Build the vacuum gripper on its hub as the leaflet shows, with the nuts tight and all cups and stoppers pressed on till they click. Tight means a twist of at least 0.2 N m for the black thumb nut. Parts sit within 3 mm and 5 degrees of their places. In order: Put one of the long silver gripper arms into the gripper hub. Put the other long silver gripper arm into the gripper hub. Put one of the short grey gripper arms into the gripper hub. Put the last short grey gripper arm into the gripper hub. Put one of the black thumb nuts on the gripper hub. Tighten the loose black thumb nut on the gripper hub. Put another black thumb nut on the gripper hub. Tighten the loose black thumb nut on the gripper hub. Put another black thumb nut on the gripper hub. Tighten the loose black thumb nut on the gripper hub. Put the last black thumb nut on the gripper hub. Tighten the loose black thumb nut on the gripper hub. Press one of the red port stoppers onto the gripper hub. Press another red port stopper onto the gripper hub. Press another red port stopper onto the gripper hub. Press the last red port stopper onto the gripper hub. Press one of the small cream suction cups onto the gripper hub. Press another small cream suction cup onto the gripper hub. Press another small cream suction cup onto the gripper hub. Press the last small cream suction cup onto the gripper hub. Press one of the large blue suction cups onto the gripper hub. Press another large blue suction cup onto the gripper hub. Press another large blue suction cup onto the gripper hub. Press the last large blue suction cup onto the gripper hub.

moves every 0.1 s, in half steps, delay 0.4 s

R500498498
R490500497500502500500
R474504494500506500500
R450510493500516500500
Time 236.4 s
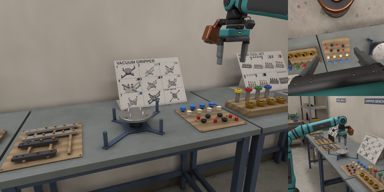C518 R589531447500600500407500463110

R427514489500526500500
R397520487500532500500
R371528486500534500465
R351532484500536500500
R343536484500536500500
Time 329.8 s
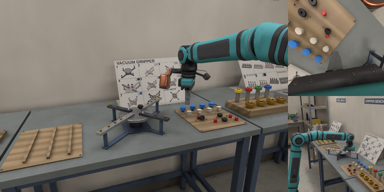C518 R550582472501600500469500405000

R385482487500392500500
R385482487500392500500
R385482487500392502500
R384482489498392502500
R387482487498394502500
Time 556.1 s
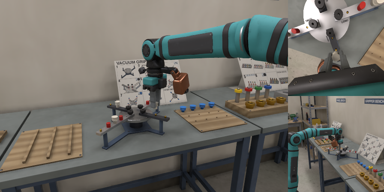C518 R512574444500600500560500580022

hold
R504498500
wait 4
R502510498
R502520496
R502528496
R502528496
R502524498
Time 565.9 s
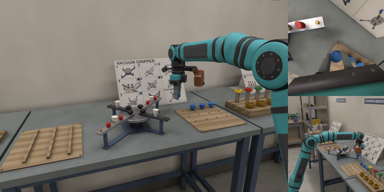C518 R542582500500600500544500590033

R463496508500472502500
hold
R494502500502492500500
hold
hold
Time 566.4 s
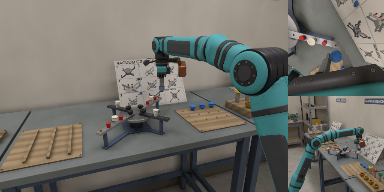C518 R523573505500600500507500600033

R502498498500500500500
hold
hold
hold
R502496500
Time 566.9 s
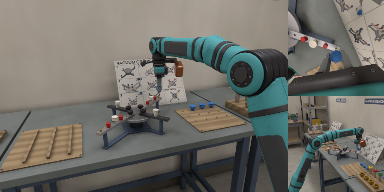C518 R521574505500600500500500600033

hold
hold
R502498498
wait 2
R500510498
R498520498
R496528498
R498528498
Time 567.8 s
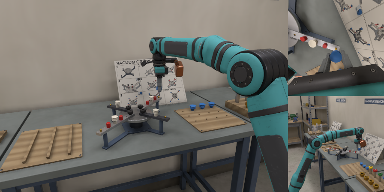C518 R521574505500600500500500600033

R500526498
R500522498
R500520498
R500520498
R500520498
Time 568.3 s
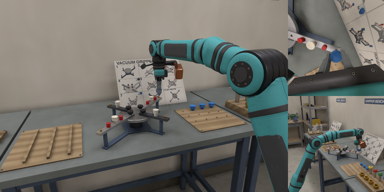C518 R520578505500600500500500600033

hold
hold
R500506498
hold
hold
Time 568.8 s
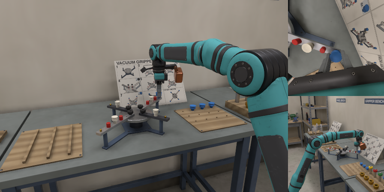C518 R521582505500600500500500600032

R500500498
R500496498
hold
hold
hold
R500496498500500500515
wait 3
R502488498
R502474498
R510460497
